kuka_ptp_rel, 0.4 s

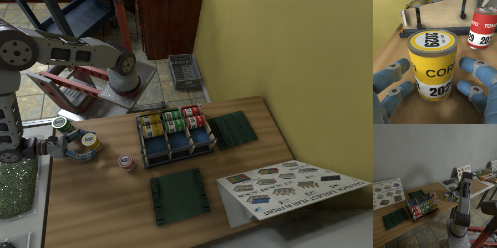R joints 102 45 105 41 94 -70, 401 -403 831, 79 53 -31, 56 -83 0, 66, tips 18 -41 147, 18 41 146, -18 40 146, -18 -41 146. Torso joints 261. Base. Camera 791 -529 1561, -6 47 -88, 93 34 12

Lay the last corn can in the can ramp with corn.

GRIP(48.7)
SET_thumb({thumb_x 0.0, thumb_y 9.5, thumb_z 0.0})
SET_index({index_x 0.0, index_y -10.4, index_z 0.0})
SET_middle({middle_x 0.0, middle_y -9.8, middle_z 0.0})
SET_ring({ring_x 0.0, ring_y 9.9, ring_z 0.0})
